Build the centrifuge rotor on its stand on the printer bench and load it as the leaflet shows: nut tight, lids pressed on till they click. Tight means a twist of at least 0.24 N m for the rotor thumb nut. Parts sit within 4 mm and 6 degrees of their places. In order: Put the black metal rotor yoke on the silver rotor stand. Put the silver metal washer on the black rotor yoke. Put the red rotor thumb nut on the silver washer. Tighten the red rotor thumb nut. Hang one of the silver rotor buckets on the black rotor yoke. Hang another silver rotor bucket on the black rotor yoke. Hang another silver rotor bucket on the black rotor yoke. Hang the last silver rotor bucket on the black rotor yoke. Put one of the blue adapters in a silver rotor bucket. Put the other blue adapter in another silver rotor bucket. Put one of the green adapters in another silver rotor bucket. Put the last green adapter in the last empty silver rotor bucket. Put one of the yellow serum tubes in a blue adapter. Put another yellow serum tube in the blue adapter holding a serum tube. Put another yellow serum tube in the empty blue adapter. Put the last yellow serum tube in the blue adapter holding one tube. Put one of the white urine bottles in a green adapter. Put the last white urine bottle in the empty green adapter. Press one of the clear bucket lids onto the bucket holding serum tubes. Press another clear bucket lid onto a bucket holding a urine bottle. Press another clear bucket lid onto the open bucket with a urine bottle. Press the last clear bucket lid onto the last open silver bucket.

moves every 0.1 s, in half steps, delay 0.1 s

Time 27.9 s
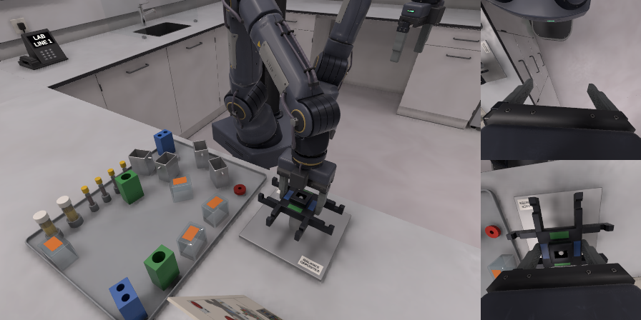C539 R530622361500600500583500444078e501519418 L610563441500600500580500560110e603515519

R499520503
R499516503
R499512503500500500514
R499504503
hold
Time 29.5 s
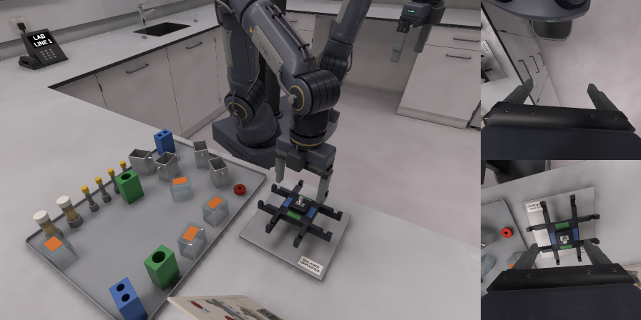C539 R528609363500600499575499434092e495517424 L610563441500600500580500560110e603515519

R431486552500534500460
R421498560500534500473
R419506563500534500500
R417508564501532502500
R417508564501532502500
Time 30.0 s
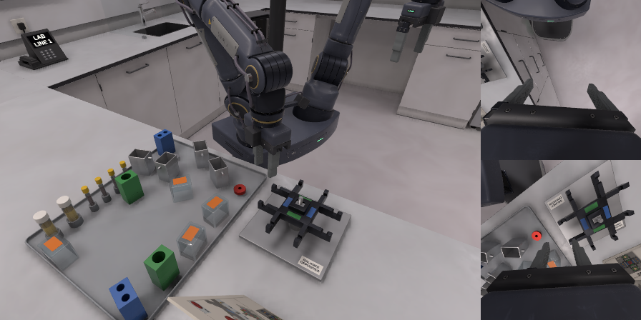C539 R508607377500600499550499413045e472518438 L610563441500600500580500560110e603515519

R417508564501534502500
R417508564500532500500
R417508564500532500500e437542585
R419508563501532502500e454542587
R417508564503534501500e469542593
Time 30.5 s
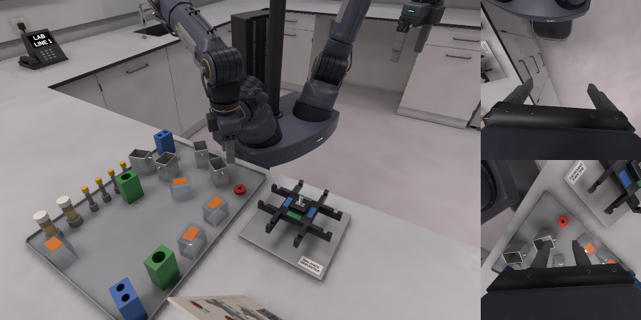C539 R486609395500600499521499402045e451528459 L610563442500600500580500560110e603515518

R419508563503532501500e483542594
R419508563501532502500e496540596
R416508563501534502500e507538595
R418508562500534500500e516534587
R418510562500532500500e525532582
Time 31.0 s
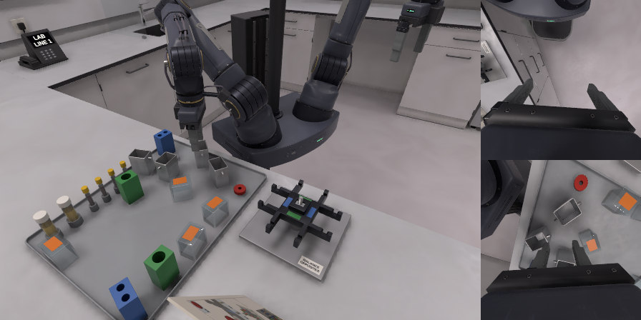C539 R463612412500600499489499401045e447540485 L610563442500600500580500560110e603515518

R418510562501532502500e531528572
R419510561501532502500e530524559
R427514554501528502500e525518545
R442520544501524502500e519512531
R459518529501518502500e514508517
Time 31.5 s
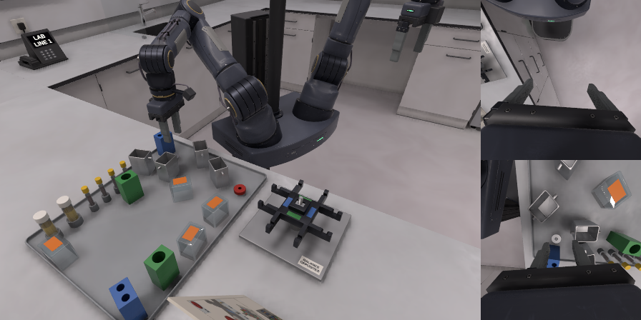C539 R443616427500600499462499408045e454548504 L610563442500600500580500560110e603515519

R473512517501510502500
R486506508500506500500
R497500504500502500500
hold
hold
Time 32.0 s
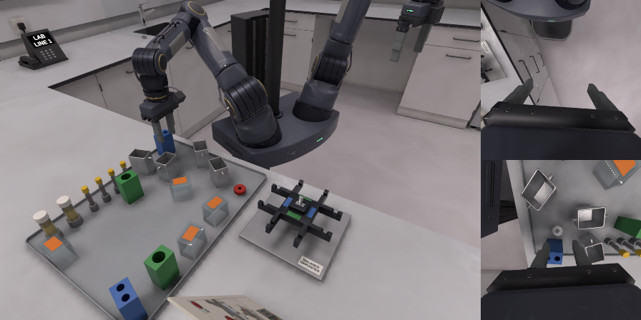C539 R438618431500600499455499411045e456550506 L610563442500600500580500560110e603515519

R500500500
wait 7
R501500497
R503500496
hold
hold
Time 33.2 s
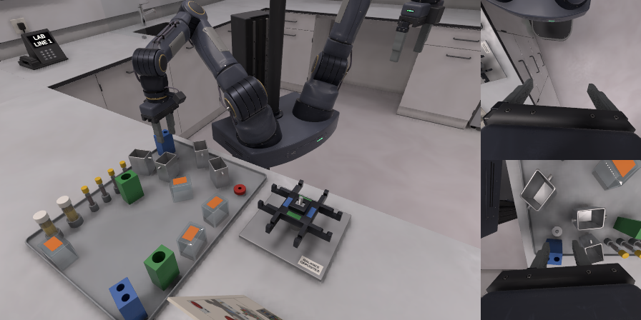C539 R438618430500600499455499411045e455549506 L610563442500600500580500560110e603515519

hold
R508506507
R515516510
R513530507
R506544503e487510498
R503556501e479514496
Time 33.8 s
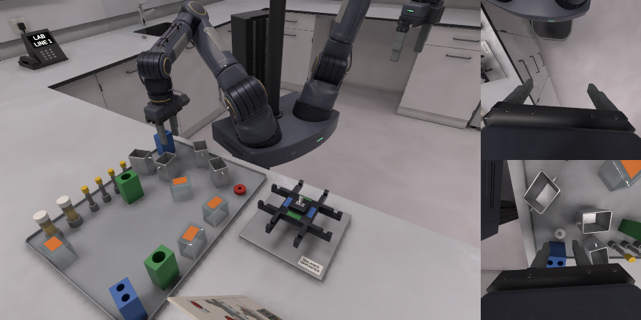C539 R440622432500600499455499411045e456550507 L610563442500600500580500560110e603515519

R500558500e479514491
R501552502e482512492
R501540502e485512494
R501528502e490508494
R500520500e491506496
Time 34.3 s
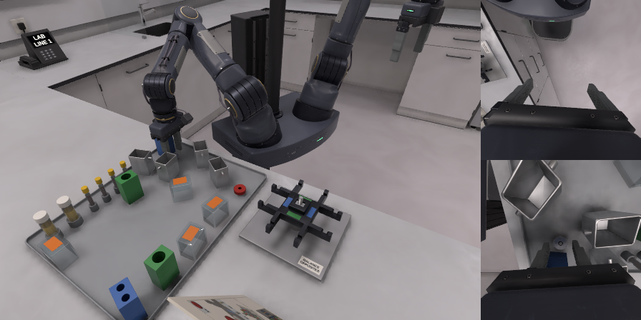C539 R440636432500600500455500411045e451553506 L610563442500600500580500560110e603515519

R500510500e495504498
hold
hold
R501498502500500500494
hold
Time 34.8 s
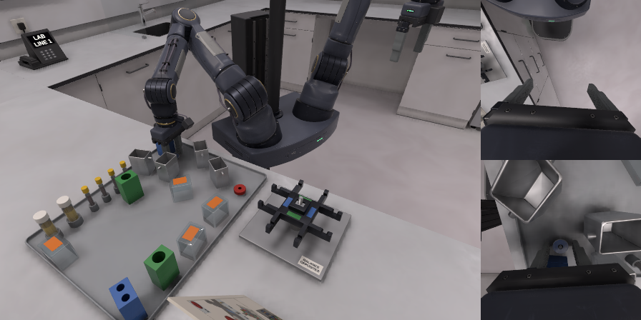C539 R440639432500600499455499411045e450554505 L610563442500600500580500560110e603515519

hold
R502500499500500500494
R502500499500500500494
R500500500500500500494
R501498502500500500494
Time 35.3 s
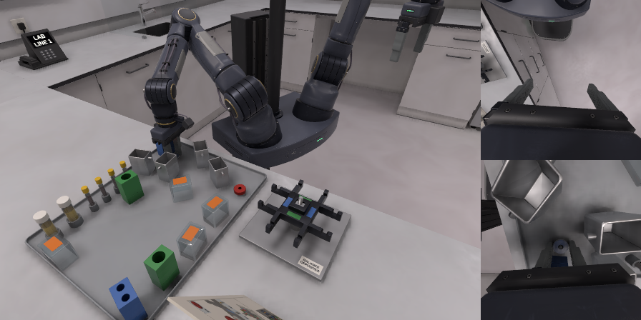C539 R440639432500600500455499411032e450554505 L610563442500600500580500560110e603515519

hold
R500492500
R500482500500500500494
R500466500
R503448501500498500500e518490508
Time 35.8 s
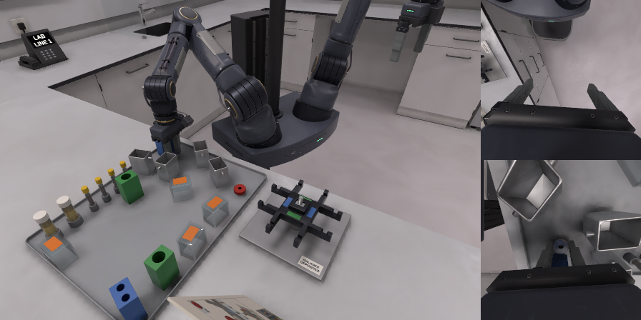C539 R440636432500600499455499411031e451554505 L610563442500600500580500560110e603515519

R504438500500496500500e520490507
R507442496500494500500e515490503
R508452493500494500500e510490497
R510466492500494500500e504492495
R506480494
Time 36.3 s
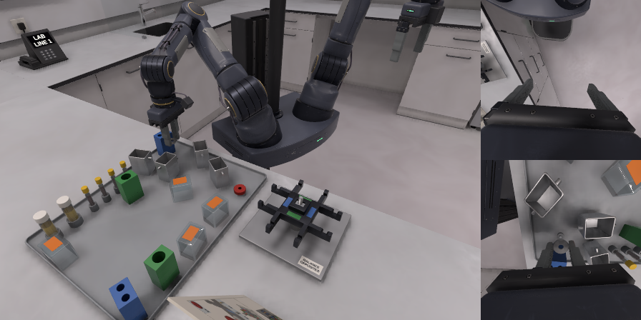C539 R442622431499600499459499409031e455551507 L610563442500600500580500560110e603515519

R503492498
hold
hold
hold
R508484493500498500500
R521470484500494500500
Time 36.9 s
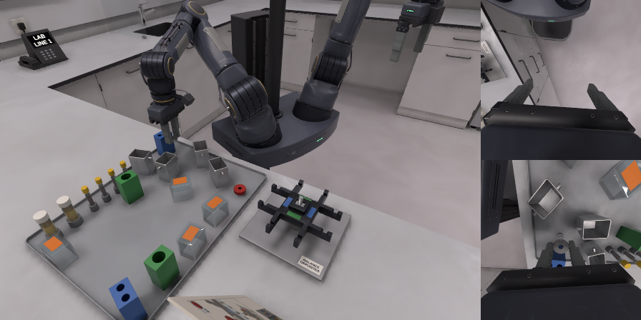C539 R443620430499600499460499409031e456550507 L610563442500600500580500560110e603515519

R540460469500490500500e494480476
R560460455502488499500e485474460
R572468444502488499500e482466446
R578480439500488500500e482460435
R581486437499488498500e485456424
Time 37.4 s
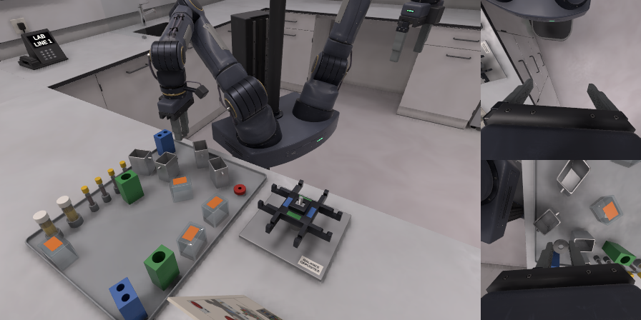C539 R455611421499600500468500405031e454543498 L610563442500600500580500560110e603515519

R583486436499488498500e491456418
R582486434499488498500e497456412
R583486436499490498500e507456409
R583488436499490498500e517456406
R581488437497488499500e525460409
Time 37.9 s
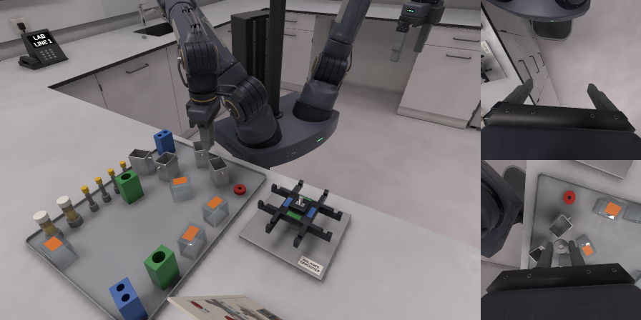C539 R479607401499600500479500402031e454528469 L610563442500600500580500560110e603515519

R581486437497488499500e534464413
R584486437499488498500e545466411
R582488438499488498500
R583488436499488498500
R581496437499490498500
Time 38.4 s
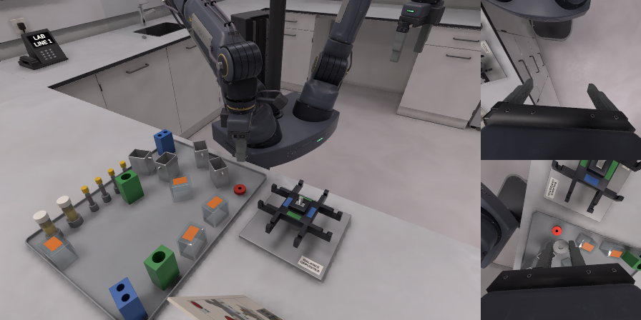C539 R499604386499600500489500401031e463521450 L610563442500600500580500560110e603515519

R581504437497488499500
R581514437497488499500
R576524439500488500500
R565530448500490500500
R554530457497492499500
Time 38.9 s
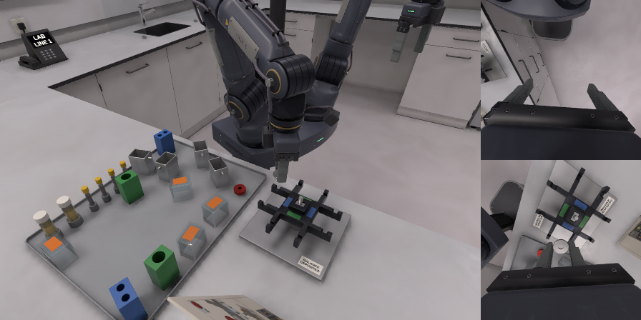C539 R521607368499600500500500400031e484517429 L610563441500600500580500560110e603515519

R538522470497494499500
R524514482499496498500
R511508491
hold
hold
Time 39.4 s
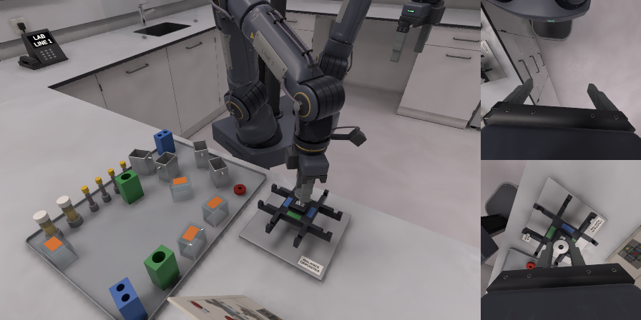C539 R531613360500600500505500400031e494519420 L610563441500600500580500560110e603515519

hold
R499498503
hold
R498496505
hold
hold
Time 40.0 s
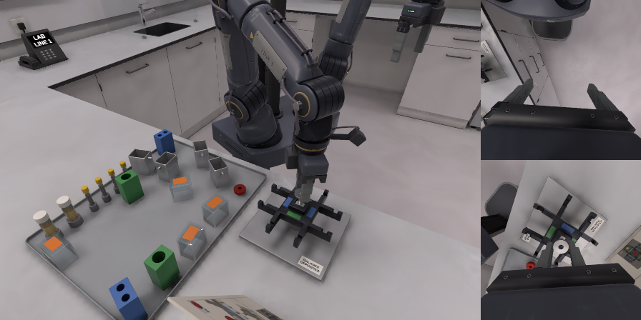C539 R530612361500600500505500400031e494518420 L610563441500600500580500560110e603515519

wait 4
R500504500
R500512500
R498516501
R498514501
R498510501
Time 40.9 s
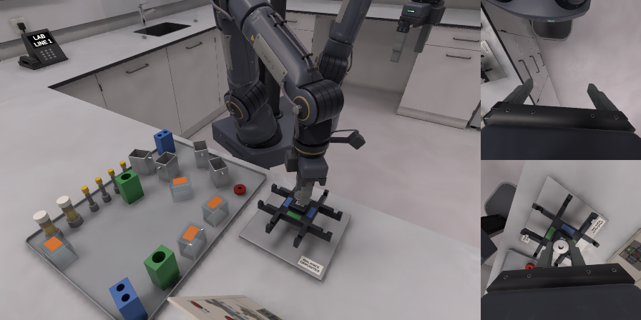C539 R530615360500600500505500400031e495519419 L610563441500600500580500560110e603515519

R499506503
R499502503
hold
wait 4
R499506503
R499512503
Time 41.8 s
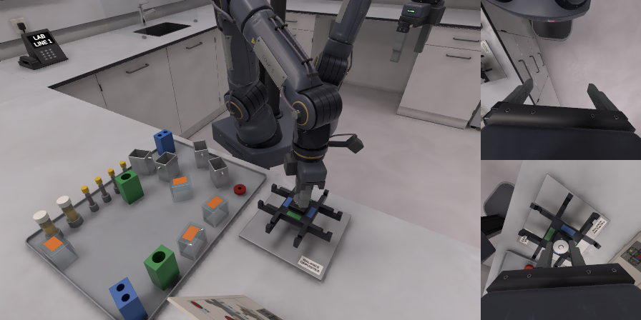C539 R530617360500600500505500400031e495519418 L610563441500600500580500560110e603515519

R498514501
R498512501500500500515
R499506503500500500513
hold
hold
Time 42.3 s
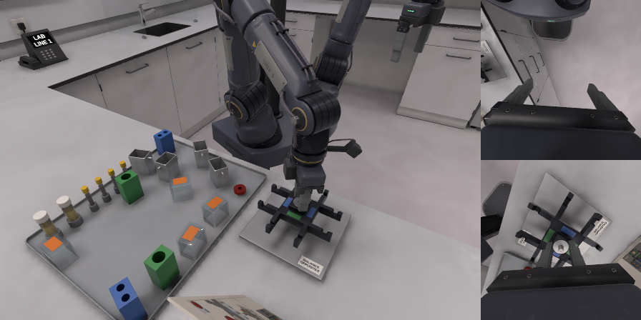C539 R530619360500600500505500400031e496519418 L610563442500600500580500560110e603515519

hold
hold
R501498502
R501490502500496500500
R499478503500490500508
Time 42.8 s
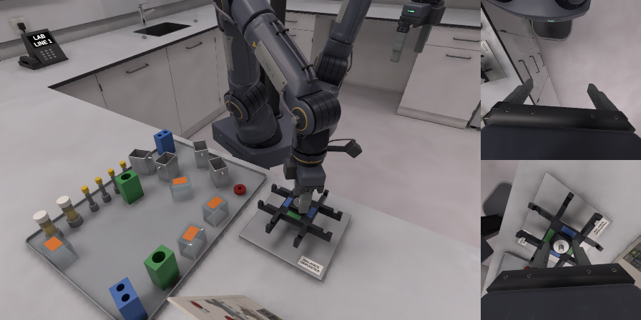C539 R531619360500600500506500400044e496519418 L610563441500600500580500560110e603515519

R497470504500480500500
R496468505500470500500
R490472508500464500500
R489476509500462500500
R486480512500462500500
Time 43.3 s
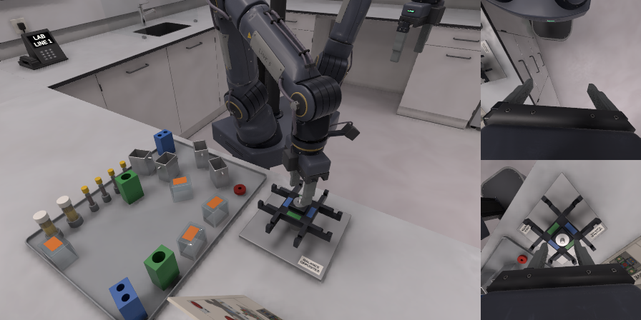C539 R529611362500600500534500406052e491518421 L610563441500600500580500560110e603515519

R483484514500464500500
R478488519500464500500
R478492522500464500500
R474496523500464500500
R471498523500462500500
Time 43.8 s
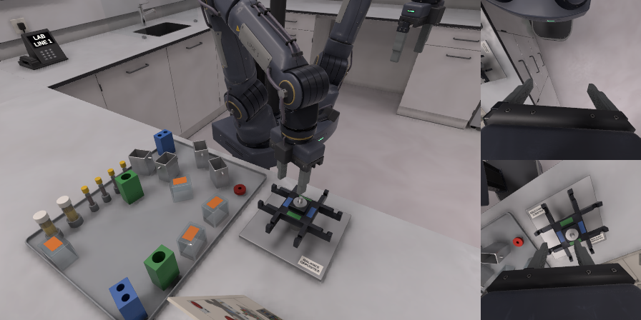C539 R523609366500600500564500423052e485517426 L610563441500600500580500560110e603515519

R470500524500462500500
R470500524500462500500
R471502523500464500500
R471502523500464500500
R472504524500462500500
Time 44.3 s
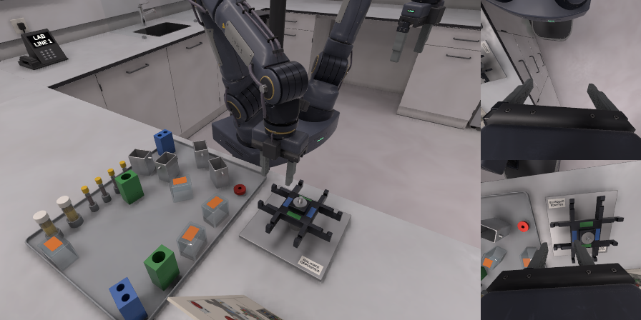C539 R516609371501600500585499447052e480517431 L610563441500600500580500560110e603515519

R472504524500462500500
R471504523500464500500
R471506523500464500500
R472508524500464500500
R474508523498464501500
